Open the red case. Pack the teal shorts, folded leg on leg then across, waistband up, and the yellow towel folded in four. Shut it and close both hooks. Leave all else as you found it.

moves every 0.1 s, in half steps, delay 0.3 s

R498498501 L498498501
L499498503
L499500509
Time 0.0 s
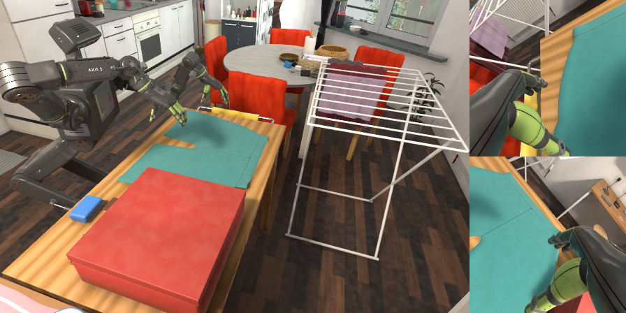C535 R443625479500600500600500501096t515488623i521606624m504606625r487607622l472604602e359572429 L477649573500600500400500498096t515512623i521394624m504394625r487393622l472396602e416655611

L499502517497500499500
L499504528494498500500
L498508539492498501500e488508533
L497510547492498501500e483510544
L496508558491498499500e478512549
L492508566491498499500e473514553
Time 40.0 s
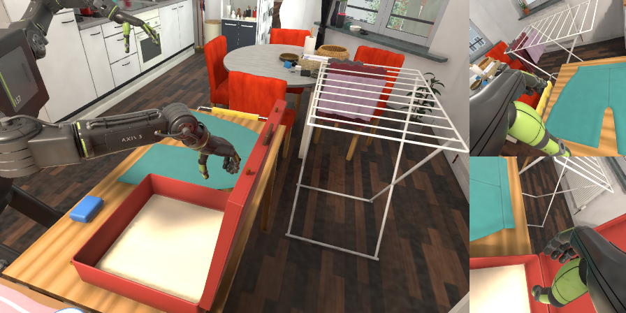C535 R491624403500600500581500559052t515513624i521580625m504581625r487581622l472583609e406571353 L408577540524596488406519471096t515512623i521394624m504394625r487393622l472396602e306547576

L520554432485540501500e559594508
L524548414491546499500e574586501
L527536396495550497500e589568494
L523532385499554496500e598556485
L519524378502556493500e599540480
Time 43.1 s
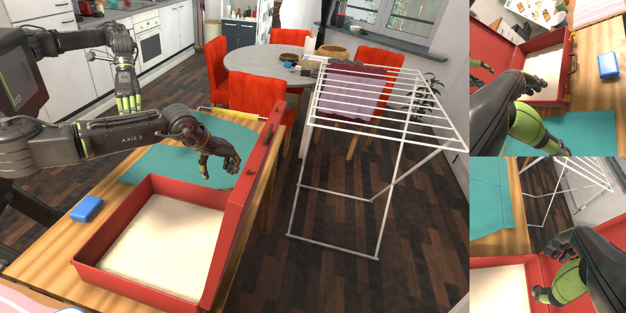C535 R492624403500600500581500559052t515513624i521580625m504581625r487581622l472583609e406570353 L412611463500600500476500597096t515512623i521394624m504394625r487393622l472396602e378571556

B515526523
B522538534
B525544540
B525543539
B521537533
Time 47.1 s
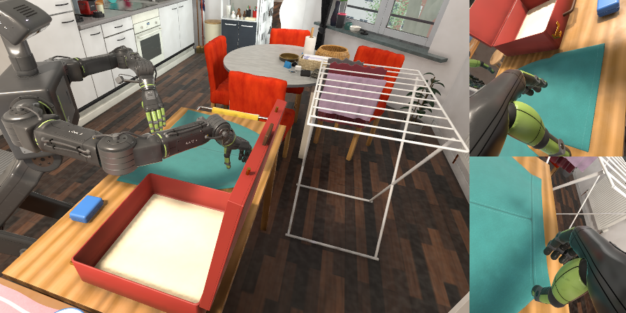C535 R505658459500600500570500571052t515513624i521580625m504581625r487581622l472583609e429604397 L417645506500600500461500592096t515512623i521394624m504394625r487393622l472396602e368605592

R503506501 L486516465500512500500t500486501i500513500m500512500r500512500l501509504
R503510501 L479524448500518500500t500488500i500511500m500512500r500512500l501510504
R504512501 L473532437500520500500t500488500i500512500m500512500r500512500l500508502
R506512500 L472534433500522500500t500495500i500505500m500511500r500510500l500509501
R504510501 L474532433499522498500t500496500i500505500m500505500r500505500l500505500
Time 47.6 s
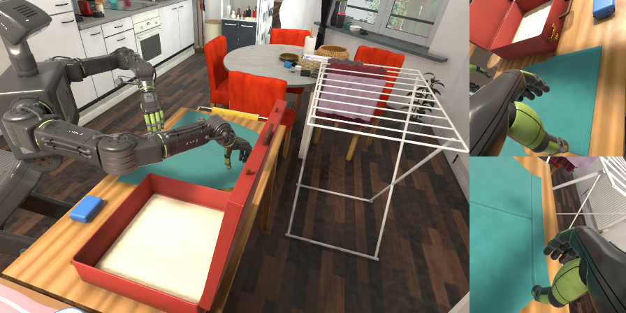C535 R506659459500600500570500571052t515513624i521580625m504581625r487581622l472583609e429605397 L416647502500600500465500594079t515500624i521407625m504405625r488405622l472405607e371606590

R504510501 L474532435499522498500t500496500m500503500r500503500l500503500
R504510501 L474532435500522500500t500501500i500501500m500501500r500501500
R505512503500498500500 L474532433498522501500t500496500i500503500m500502500e535520446
R506512500 L474532433497522499500t500498500i500501500m500501500e532518445
R506512500 L472532435499522498500t500495500i500503500m500501500
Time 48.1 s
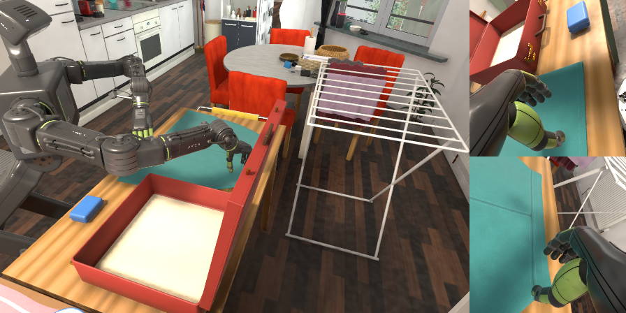C535 R508662459500600500570500571052t515513624i521580625m504581625r487581622l472583609e430607399 L409656485500600501485499599055t515489624i521419625m504419625r488419622l473416609e381612579

R504510501 L474530441500522500500t499500500i500499500m500499500
R503506501 L480522452500516500500t500501500
R501504502 L486514469500510500500
L491506486497506499500
L497500497497502499500
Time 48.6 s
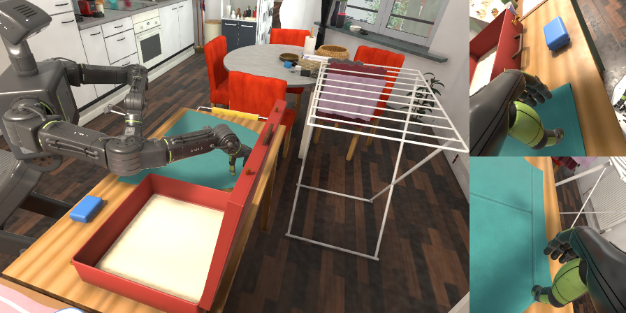C535 R510666459500600500569500572052t515513624i521580625m504581625r487581622l472583609e431609402 L403665467500600500505500600050t515485625i521421625m504420625r488419622l472417609e390617564

L499498503
hold
hold
hold
L499498503
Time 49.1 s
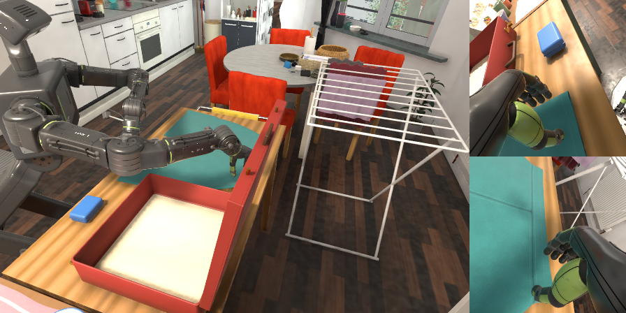C535 R511667459500600500569500572052t515513624i521580625m504581625r487581622l472583609e431609403 L402667462500600500510500599052t515487625i521420625m504419625r488419622l472417609e391619560

hold
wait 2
R499502498 L496502501
R503506495 L496506499
R504512492 L495510497500502500500
R505514490502502499500 L494514496
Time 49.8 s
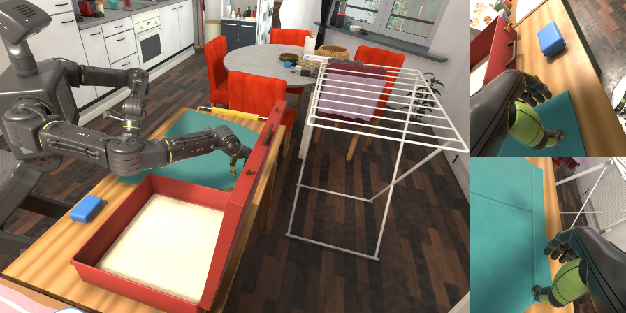C535 R511667459500600500569500572052t515513624i521580625m504581625r487581622l472583609e431609403 L402667463500600500510500599052t515487625i521420625m504419625r488419622l472417609e391619560

R506518487 L492516496500502500500
R506518487 L493516498
R504518492 L496516499
R503518495500502500500 L496514499
R501516496 L496512501
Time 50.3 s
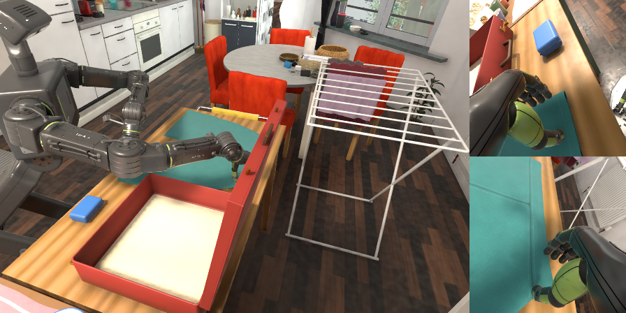C535 R513671456500600500570500571052t515513624i521580625m504581625r487581622l472583609e431612403 L401671462500600500512500599052t515487625i521420625m504419625r488419622l472417609e391621559

R497510499 L498508501
R498504501
hold
hold
R496498501
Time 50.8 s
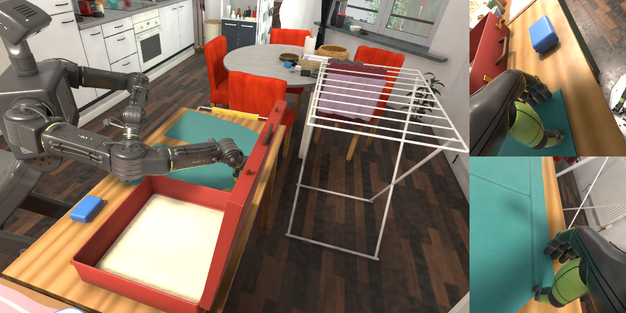C535 R514676454500600500571500571052t515513624i521580625m504581625r487581622l472583609e431615405 L401674461500600500512500599052t515487625i521420625m504419625r488419622l472417609e391623559

hold
R496500501 L498502501
R496502501
L496502501
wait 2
R502502506t500505500i500495500m500495500r500495500l500496500 L499500509t500495500i500505500m500505500r500505500l500505500
R505500509 L500500513
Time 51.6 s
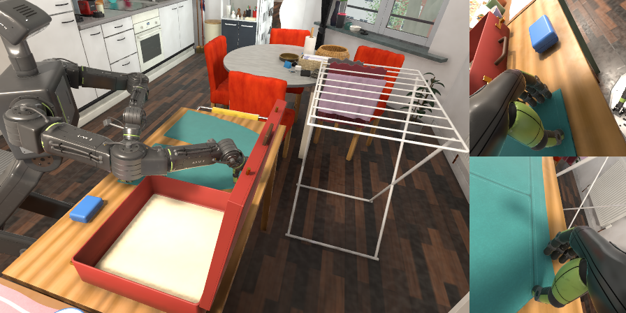C535 R514676454500600500571500571052t515513624i521580625m504581625r487581622l472583609e431615405 L401675461500600500512500599053t515487624i521420625m504420625r488419622l472417609e391624559

R502500508i500495500m500495500r500495500l500496500 L499502511t500495500i500505500m500505500r500505500l500505500
Rt500505500m500497500r500497500l500497500 Lt501495500i500503500m500502500r500506500l500506500
Rt500508499i500497500r500495500l500494500 Lt502481496i500510498m500505499r500506500l500506500
R498502501t501522496i500490499m500495499r500495500 Lt503469491i500516496m500509498r500505500
Rt502533491i500484497m500491498r500496500l501496500 L498500501t502477493i500513497r500504500l500504500
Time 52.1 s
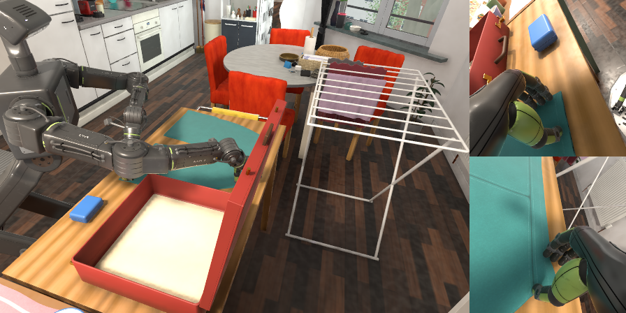C535 R515676455500600500571500571044t516516624i521575625m504575625r487575622l472578609e431615407 L401675463500600500512500599042t515482624i521425625m504424625r488425622l472423609e390624560

Rt501523494r500496500l501496500 Lt501494499i500505500m500505500r500505500l500505500
Rt500506499i500493499m500495500r500494500l500493500 Lt500506503i500500501r500506500l500506500
R499498503t499497502i500497500m500496500r500493500l500493500 L497498503t500506503i500500501m500503500r500506500l500506500
R502498506t499496502r500494500l500494500 L499498509m500503500
R505498509t499495502i500499500r500495500l500496500 L500500513t499504502i500500501r500503500l500503500
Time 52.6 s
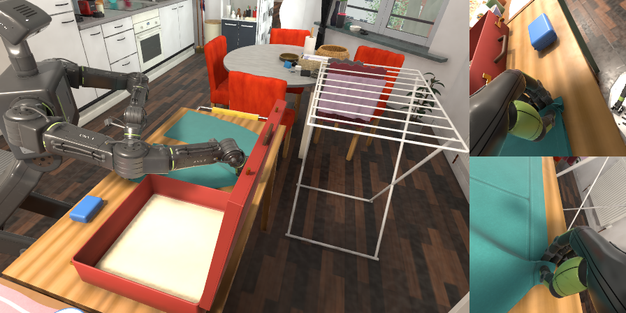C535 R515677456500600500571500571005t517544618i521561623m504566624r487568622l473570609e431616408 L401675463500600500512500599006t516458619i521439623m504433624r488433622l472431609e390624560

Rt499494502i500501501m500499500l500497500 Lt499505502i500499501m500500501r500502500l500502500
Rt499494502i500503501m500500501r500498500l500498500 Lt499505502m500500501r500502500l500502500
Rt499494502i500503501 Lr500503500l500502500
Ri500503501r500499500l500499500 Lt500503501
Rt500496501r500499500 L499500503t500503501
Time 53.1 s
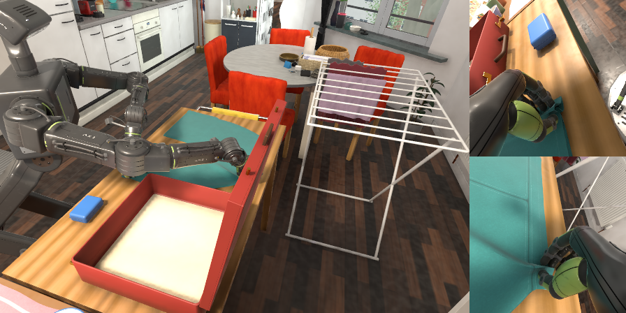C535 R516677457500600500571500571010t516537622i521559624m504563624r487560622l472562609e432616410 L401675464500600500512500599013t516465622i521439624m504436625r488439622l472437609e389624561

Ri500502501l500499500 Lt500503501i500499501
Rt500497501
Rt500497501 Lm500501500l500501500
Lr500501500
hold
Rt500504499i500498500m500498500 Lt500496499i500503499m500502500
R501502504t502517495i500492498m500495499 L500500506t502483495i500509497m500506499
R502502506t503529488i499485495m500491497r500499500 L499502509t503471488i499516494m500509497l501501500
R502500506t504531485i499483493m500491496r500498500l500499500 L499500509t504470484i499517493m501510496r500502499l501502500
R501500504i499484494m501492497r500497500l500497500 L498500507t504474486i499517493m501509496r500503500l500502500
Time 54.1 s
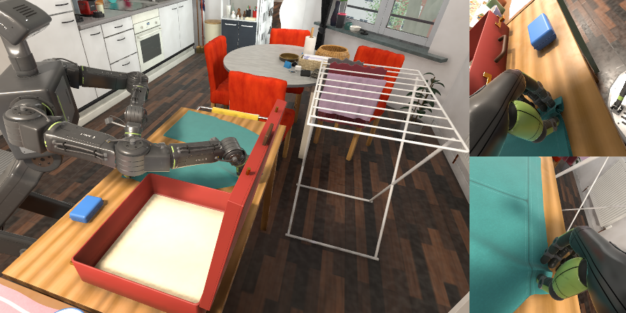C535 R516676457500600500571500571015t515532623i521561625m504563625r487559622l472560609e432616410 L401675464500600500512500599014t515467623i521439625m504437625r488442622l472440609e389624561

Rm501493497 Lt504474486i500518493l500502500
Rt503525486i499483493m500492497r500498500l500497500 Lm500509497r500502500l500502500
Rt503526486i499482492m500492497r500498500 Lt504473485i499519492r500502499l500502500
Rm500492497r500498500l500498500 Lt504473485i497519492m500510496r500503499l500502500
Rt504527486i501481492r500498500 Ll500502500
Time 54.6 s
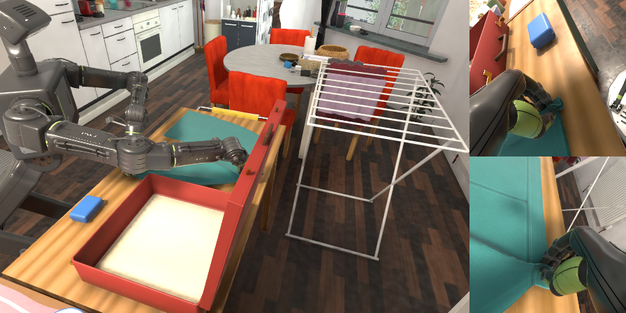C535 R517677458500600500571500571000t517543621i520557624m505556623r487556622l472558609e432616413 L401675466500600500512500599000t515456621i521442624m505442624r487444622l472442609e389624563

Rm501492497l500498500 Lt504472485i498520492m500510496r500502500
Ri503480492r500499500 Lr500502500
R500496500t505528485m501491497r500498500 L499496504i501521491m501510496l500501500
R501486504i503479492l501499500 L501484510t507471484
R501478508l501499500 L502472514i503522491m502511495l500501500
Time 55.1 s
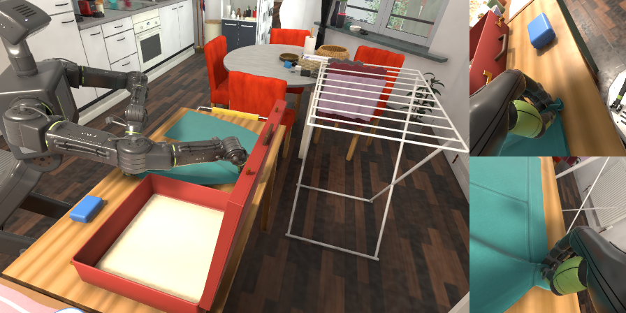C535 R517676458500600500571500571000t514544621i516557624m504555624r487553622l472555609e432616413 L401674466500600500512500599000t514456621i519442625m504443624r487446622l472445609e389624563

R499472509t505529484i501478491m500490496r500499500l500498500 L502466514m501511495r500502500
R498472507m500490495r500498500 L501466515e501476508
R498472507t503530483i497478490l500498500 L501466515l500501500
R498478507t504530483m502490495r500498500 L501474510t506470483i501522490
R499488504 L499488504
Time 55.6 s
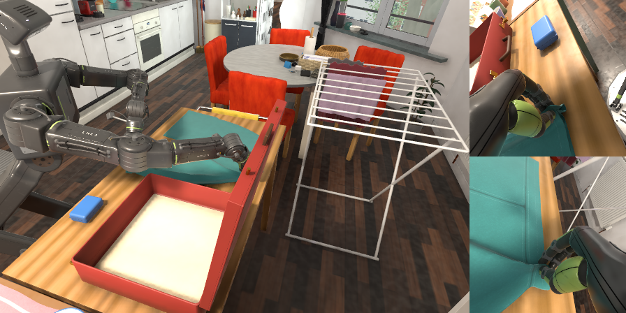C535 R517673459500600500571500571000t517544622i522556626m504554625r487551622l472553610e433614413 L402670468500600500512500599000t514457622i518442625m504443625r487448622l472447609e389621565

Ri498477489
hold
R496496501 Lm501511495
hold
hold
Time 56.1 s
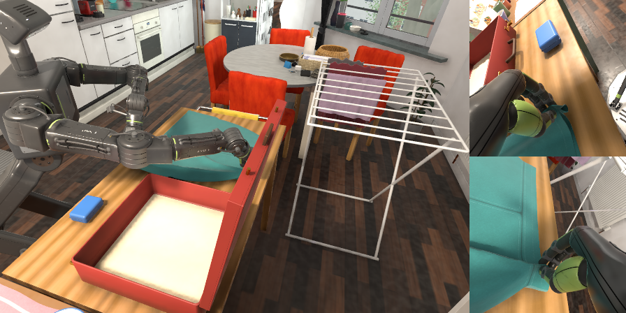C535 R518670460500600500571500571000t516544622i522557626m505553625r487549622l472551610e433612414 L402665470500600500512500599000t516456622i522443626m504443625r487449622l472447609e388618566

hold
hold
hold
R497496503
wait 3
R496494501 L501486508
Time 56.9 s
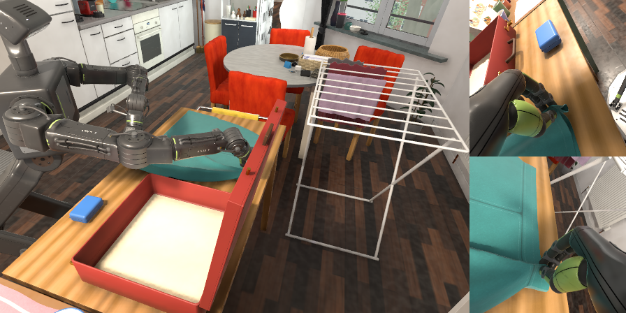C535 R518669460500600500571500571000t516544622i521557626m505553625r487549622l472551610e433612414 L402665470500600500512500599000t516457622i522443626m505444625r487449622l472447609e388618566

R497490503 L502474514
R495488504 L506462519
R496486506 L507454523
R496484506 L511448528
R496484508 L511448528
R496486506 L511448526
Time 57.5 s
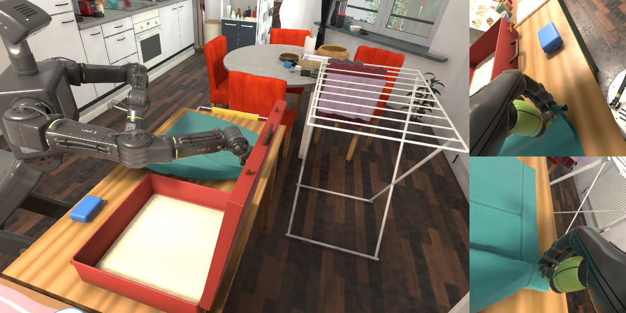C535 R518668461500600500571500571000t516544622i521557626m505553625r487549622l472551610e433612414 L403661473500600500512500599000t516457622i522443626m505444625r487449622l472447609e388615568

R496486506 L509448527
R496484506 L510452530e491472518
R494484508e501488504 L511454534
R494484508 L512458538
R496484508 L512460542
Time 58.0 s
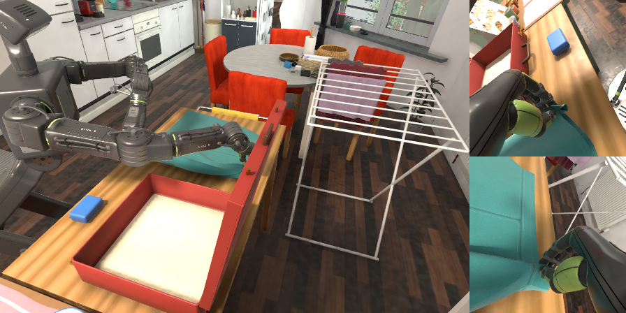C535 R517665462500600500571500571000t516544622i521557626m505553625r487549622l472551610e433610414 L407647480500600500512500599000t516456622i522443626m505444625r487449622l472447609e386609573

R496486508 L512464544
R498484507 L514462544
R498484507 L512462542
R496486506 L512464542
R496488506 L509470535
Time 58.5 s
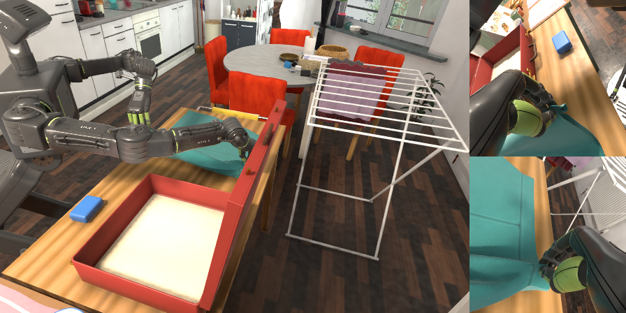C535 R517662464500600500571500571000t516544622i521557626m505553625r487549622l472551610e433608414 L410637489500600500512500599000t516456622i522443626m505444625r487449622l472447609e382604578

R497490503 L506478525
R497492503 L502488512
Li497522490
hold
L498498501
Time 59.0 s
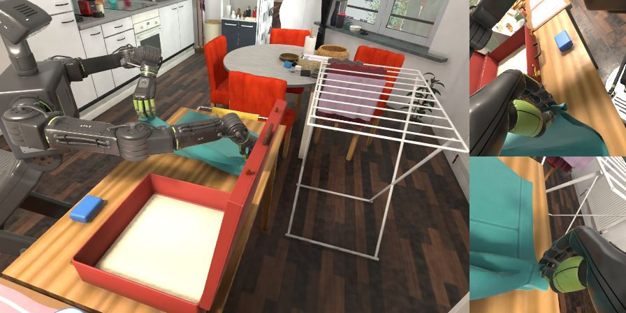C535 R517659465500600500571500571000t516544622i521557626m505553625r487549622l472551610e434606415 L414629500500600500512500599000t516456622i522443626m505444625r487449622l472447609e379601582

hold
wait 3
B500501500
B504505500
B510515500
B518526501
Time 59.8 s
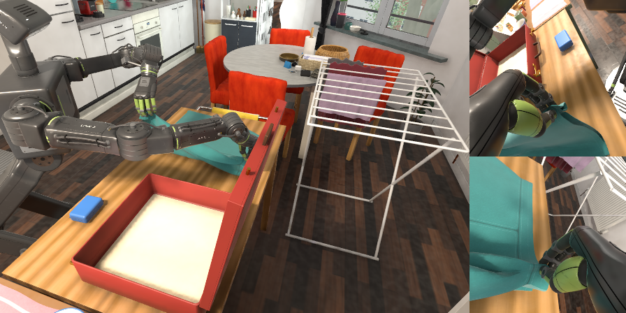C535 R517659465500600501571500571000t516544622i521557626m505553625r487549622l472551610e434606415 L414628500500600500512500599000t516456622i522443626m505444625r487449622l472447609e379601582

B525537501
B531545501
R499498504497500499500 L497498505 B534549500
B535551501
R496496493 B534550501
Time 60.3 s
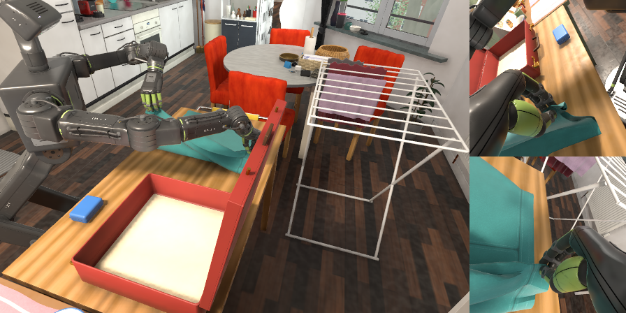C535 R521659480500600501571500571000t516544622i521557626m505553625r487548622l472551610e437606428 L418628515500600500512500599000t516456622i522443626m505444625r487449622l472447609e382601594

B531546500
B527539500
B521531501
B514521501
B506509500
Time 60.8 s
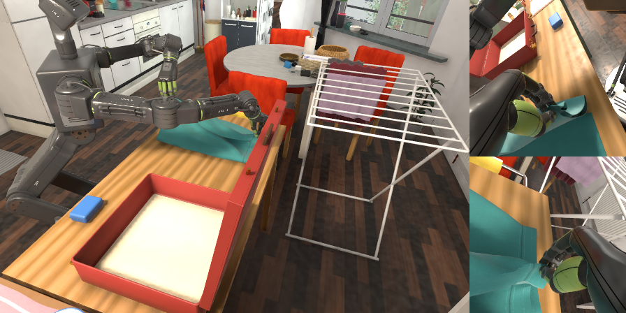C535 R529659509500600500571500571000t516544622i521557626m505553625r487548622l472551610e446606458 L426628543500600500512500599000t516456622i522443626m505444625r487449622l472447609e390601625

hold
hold
hold
hold
hold
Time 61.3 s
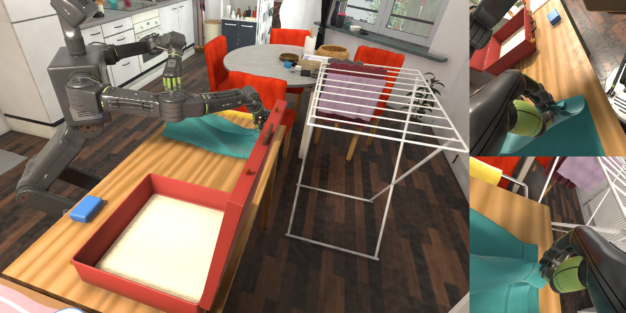C535 R532659520500600500570500571000t516544622i521557626m505553625r487548622l472551610e449606468 L429628554500600500511500599000t516456622i522443626m505444625r487449622l472447609e394601636

hold
hold
hold
hold
hold
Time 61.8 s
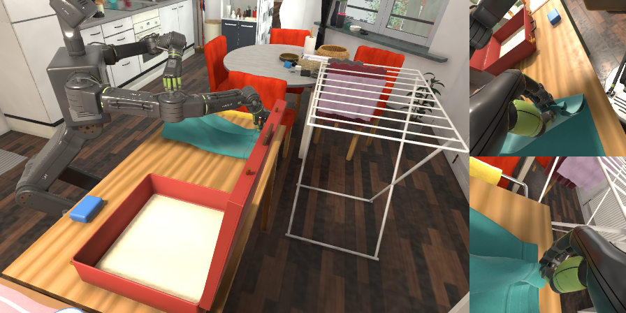C535 R532659520500600500570500571000t516544622i521557626m505553625r487548622l472551610e449606469 L429628554500600500511500599000t516456622i522443626m505444625r487449622l472447609e393601636

hold
hold
hold
hold
hold
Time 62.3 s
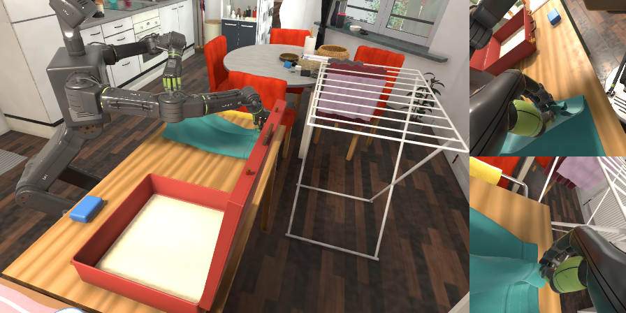C535 R532659520500600500570500571000t516544622i521557626m505553625r487548622l472551610e449606469 L429628554500600500511500599000t516456622i522443626m505444625r487449622l472447609e393601636

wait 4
R495498497 L497498497 B501501500
R494498494 L496498493 B502503500
R494498489 L495498491 B503505500
R494496487 L492498490 B504506500
R491496486 L491498486 B505507500
R492496482 L492498482 B506508500
R491498478 L491498480 B507509500
R490496476 L490498476 B508510500
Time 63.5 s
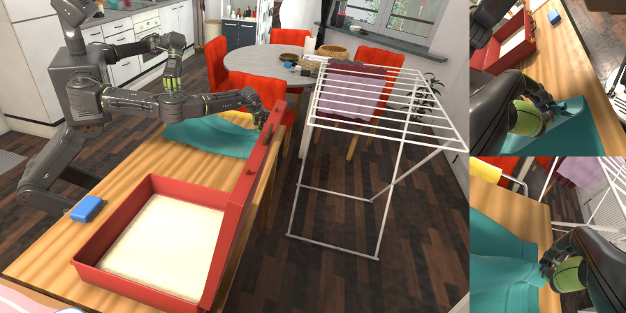C535 R532659520500600500570500571000t516544622i521557626m505553625r487548622l472551610e449606468 L429628554500600500511500599000t516456622i522443626m505444625r487449622l472447609e395601637

R489496474 L489498474 B508512500
R489496474 L489498474 B508512500
R487496473 L487498473 B509513500
R488496470 L486496471 B510513500
R488498470 L488498470 B510513500
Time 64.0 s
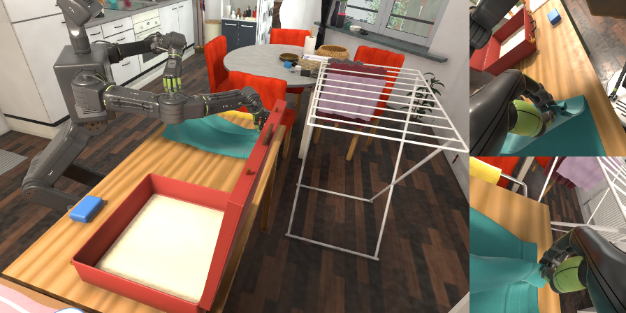C535 R532659519500600500570500571000t516544622i521557626m505553625r487548622l472551610e450606467 L429628554500600500511500599000t516456622i522443626m505444625r487449622l472447609e399600640

R488498470 L489498472 B509513500
R487498468 L488498470 B509514500
R486496471 L486496471 B509513500
R487496475 L487496473e511490482 B509512500
R489496474 L489498474e511492482 B509512500
